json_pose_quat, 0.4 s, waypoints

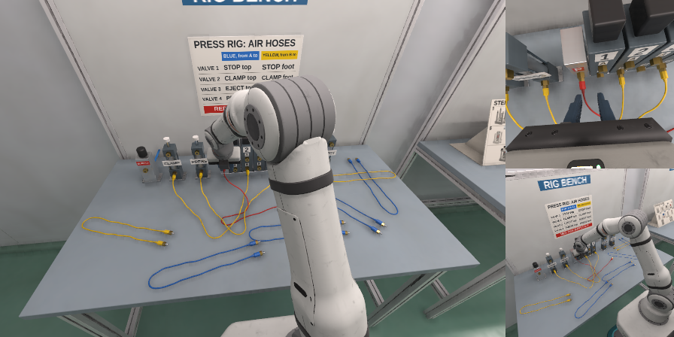R 645 178 909, 42 -2 -91, -6 -100 0, 29. Base. Head -6 40. Camera 8 141 1431, 76 -8 -64, -10 -99 0
{"arm": {"position": [0.645, 0.178, 0.909], "rotation": [0.005, 0.976, -0.028, 0.216], "gripper": 0.029}, "base": [0.000, 0.000, 0.000], "head": [-0.103, 0.697]}

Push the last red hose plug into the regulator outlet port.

{"arm": {"position": [0.597, 0.069, 0.916], "rotation": [0.052, 0.945, -0.246, 0.208]}, "head": [-0.102, 0.698]}
